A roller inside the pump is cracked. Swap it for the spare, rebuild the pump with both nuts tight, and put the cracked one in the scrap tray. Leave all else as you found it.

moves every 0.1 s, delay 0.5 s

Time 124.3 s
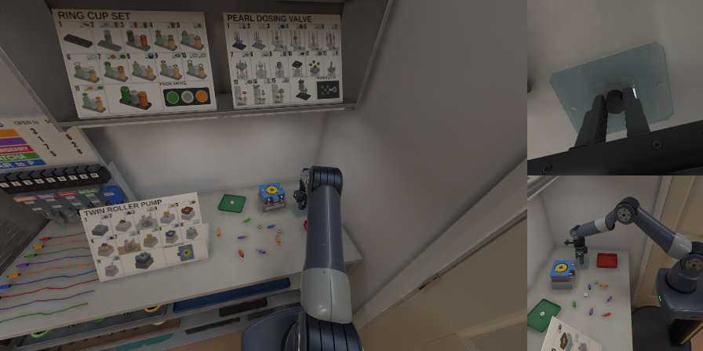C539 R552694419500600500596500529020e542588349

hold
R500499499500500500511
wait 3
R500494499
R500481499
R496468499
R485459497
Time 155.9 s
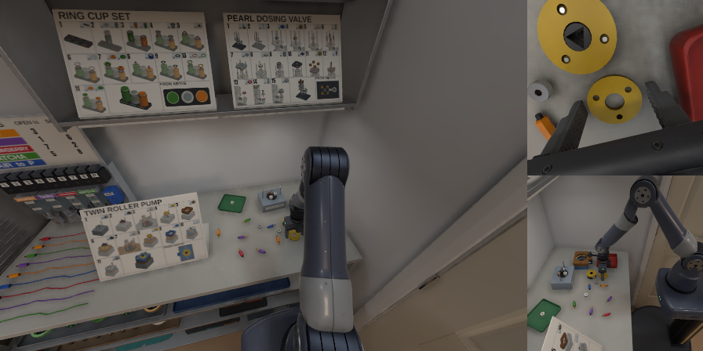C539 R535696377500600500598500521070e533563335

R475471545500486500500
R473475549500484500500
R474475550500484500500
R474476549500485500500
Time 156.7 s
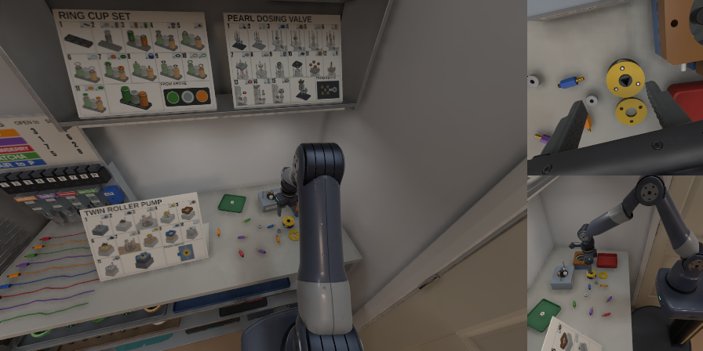C539 R522671400500600500589500545070e525562333

R484497529501491500500
R491508517501494500500
R497507507
hold
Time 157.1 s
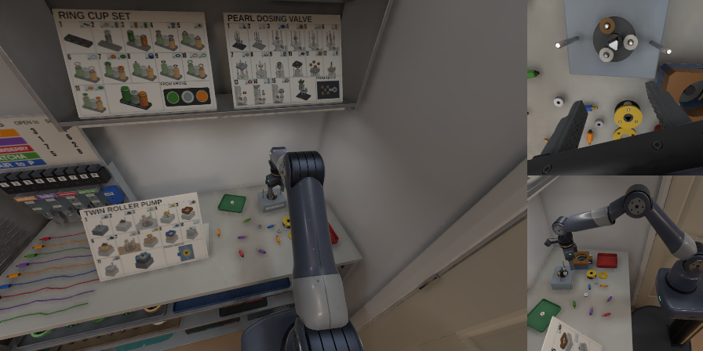C539 R511661421500600499576500564070e520575343

hold
hold
R500501500500500501460
R500502500500500501460
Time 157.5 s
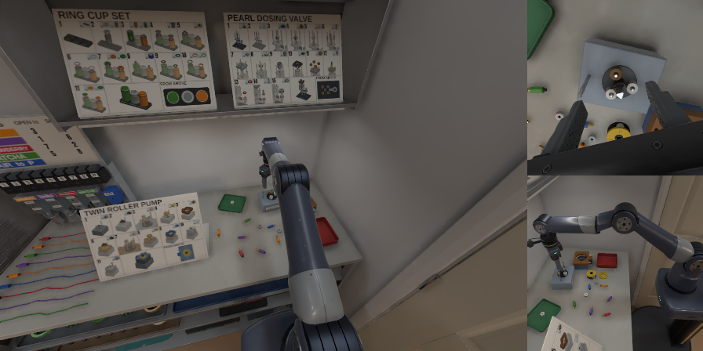C539 R505661432500600500568500574070e517587349

R501502500500500500463
R501502500
R500503500
R500504499
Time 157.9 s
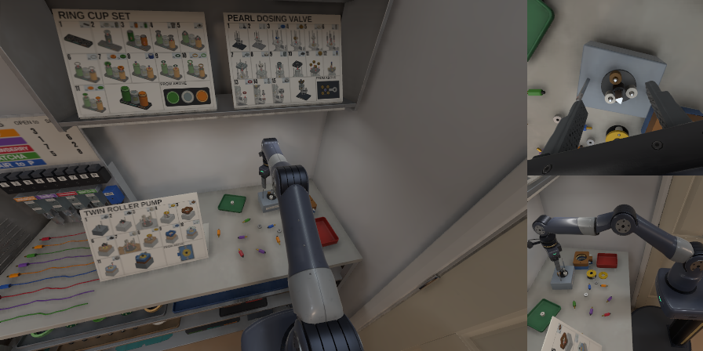C539 R505661432500600500568500573069e517587349

R500510499
R501518499
R501524499
R501525499
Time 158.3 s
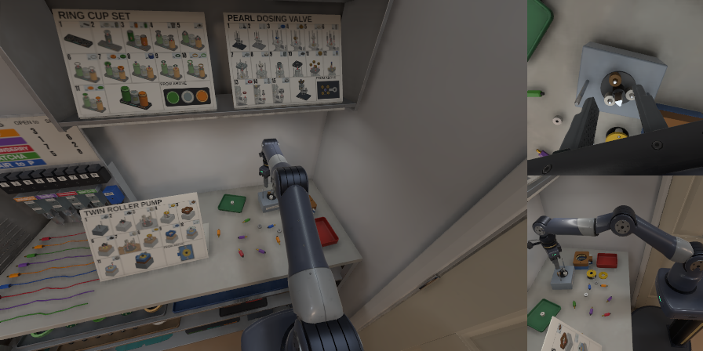C539 R505662432500600500568500574033e517588350

R500524499
R500521499
R500511499
R501503499
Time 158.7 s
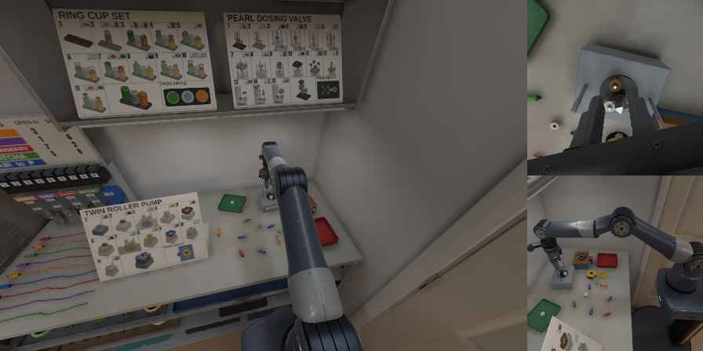C539 R505669432500600500568500574028e517591351

hold
hold
R500499499500500500484
hold
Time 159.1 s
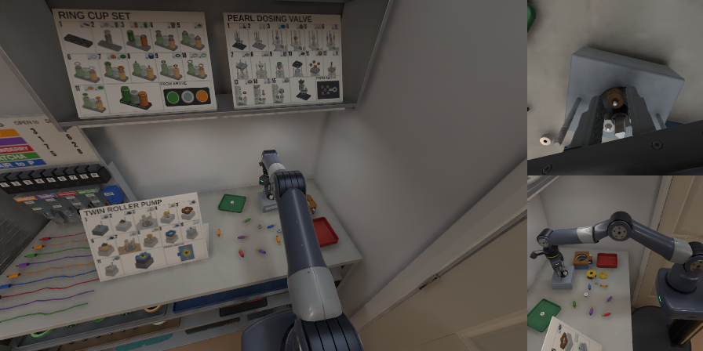C539 R505679432500600500568500573028e517595352

hold
hold
hold
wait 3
R501498499
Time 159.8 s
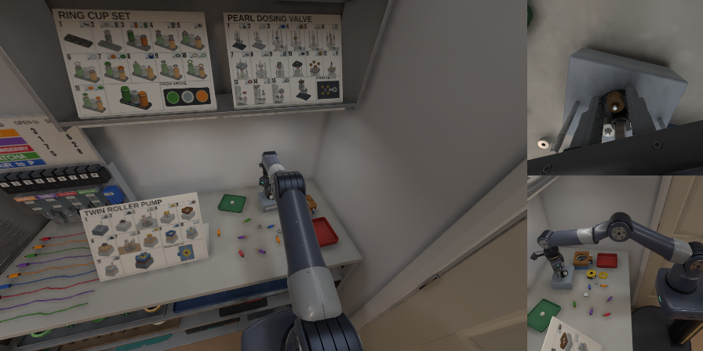C539 R505679432500600500568500573028e517595352

R501490499500500500493
R501480499
R500471499
R500465498
R500459490500502500500
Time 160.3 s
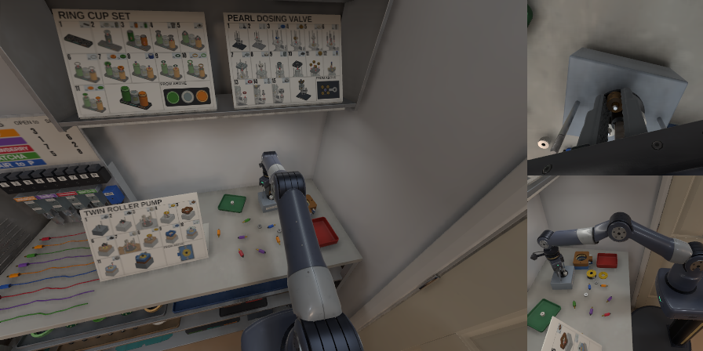C539 R505679432500600500568500573017e517595352

R500458481500505500500
R500473466500509500500
R499491453500512500500
R499500445500514500500
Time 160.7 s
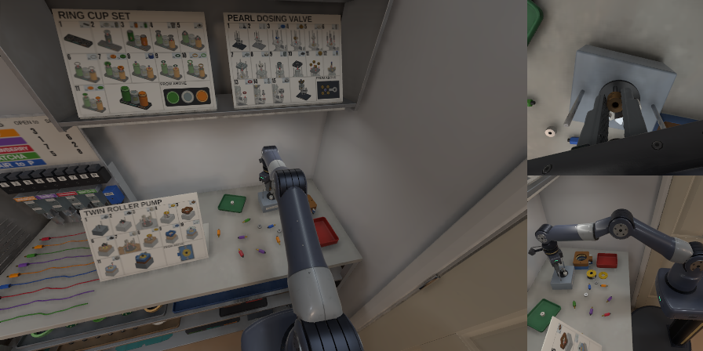C539 R505667432500600500568500574017e517590350

R499504443499515500500
R499512444499515500500
R499521447499516500500
R500530455499516500500
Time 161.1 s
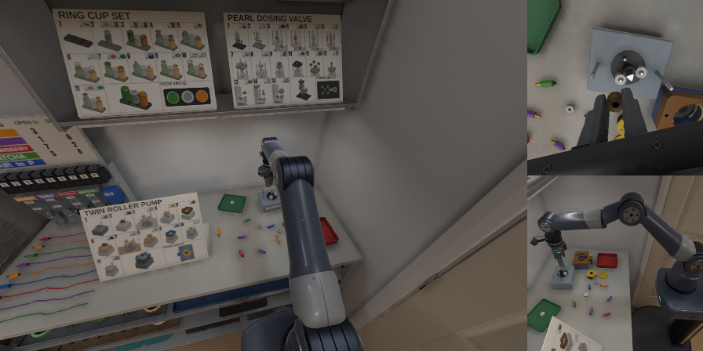C539 R504656419500600501577500564017e518569339

R500538462500515500500
R499544468500514500500
R500545473500513500500
R500538482500509500500
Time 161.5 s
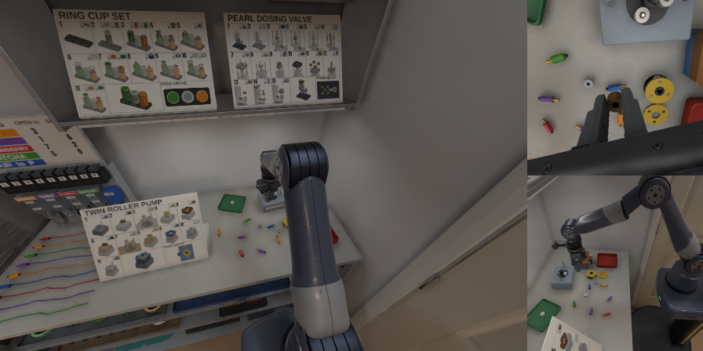C539 R504661395500600500590500544017e518555326

R500529491
R501516496500501500500
R501505498
hold
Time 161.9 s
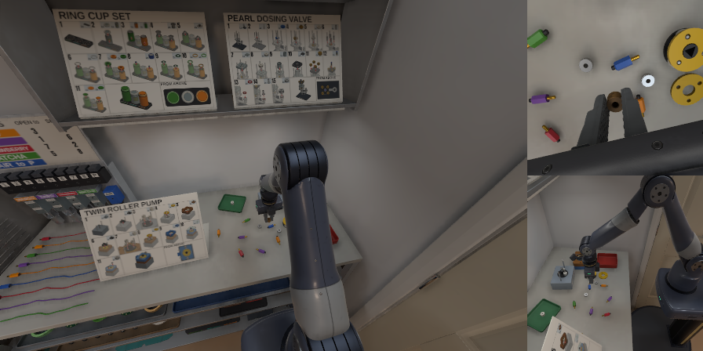C539 R503680381500600500597500523017e516556327

hold
R500509500
R500519500500500501500
R501518500
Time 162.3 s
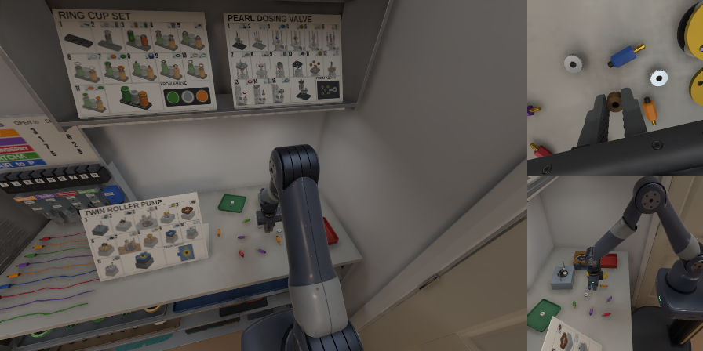C539 R503689378500600500598500520017e514560331

R501510500
R501504499
hold
hold
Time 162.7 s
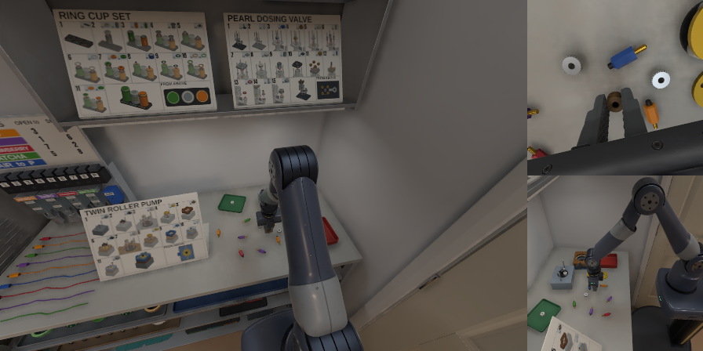C539 R503693378500600500598500520017e514563333

R501499499
hold
hold
hold
R500500500500500500511
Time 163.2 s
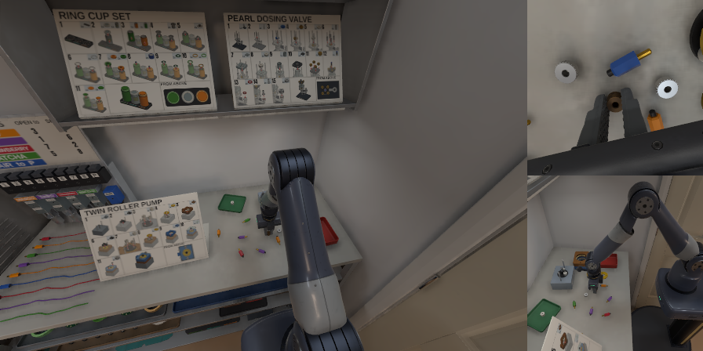C539 R503695379500600500598500520017e514565335

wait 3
R501492499
R501477498
R494467504501499500500
R479470520502496500500
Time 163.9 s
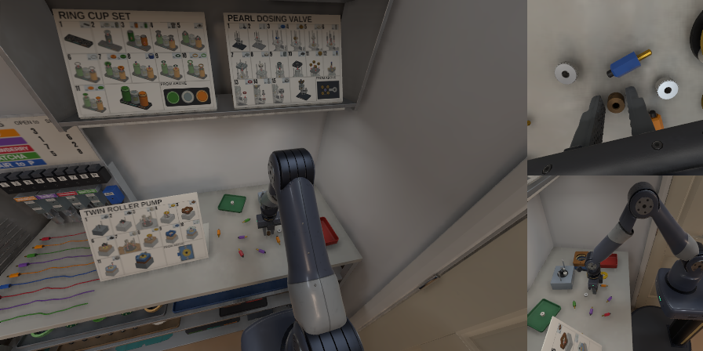C539 R503696379500600500598500520028e514565335

R466480534504494501500
R458490541505493501500
R455495544505493501500
R454497545505493502500
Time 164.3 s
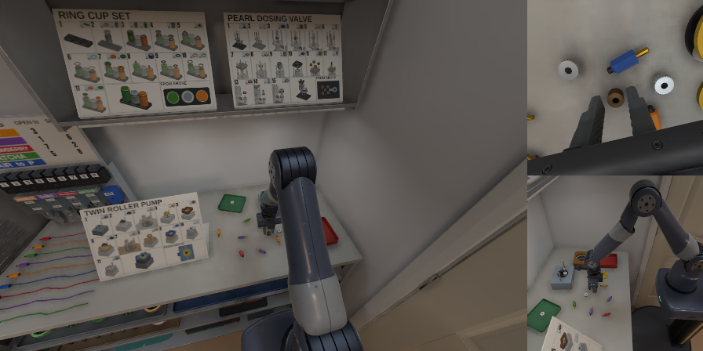C539 R503689379500600500598500520028e514560330

R456497544505492502500
R456497544505492502500
R454497545505492503500
R455497544505493503500
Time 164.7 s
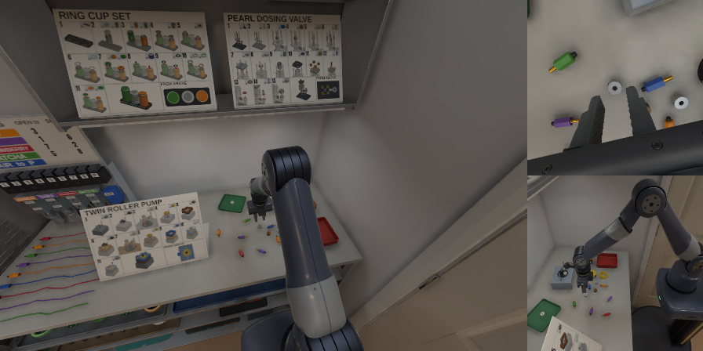C539 R487682394498600506596500529028e506566333

R461502538505494503500
R474512526504495502500
R488516513
R497509505
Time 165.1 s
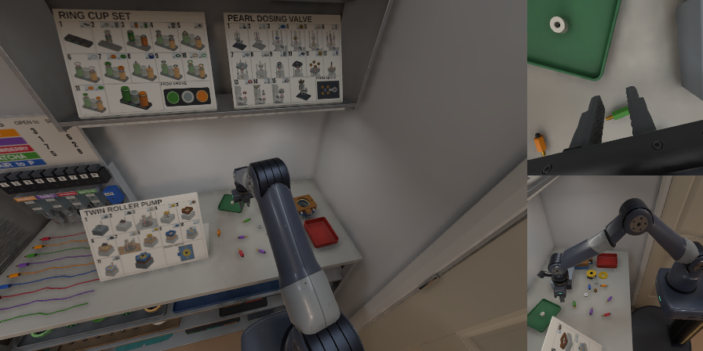C539 R467680414495599512592500540028e498581341

R500502501
hold
hold
hold
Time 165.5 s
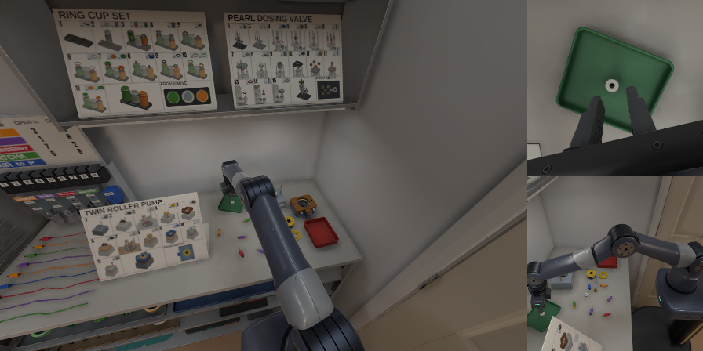C539 R452684428491598517588500548028e492599346

hold
R502498499
hold
hold
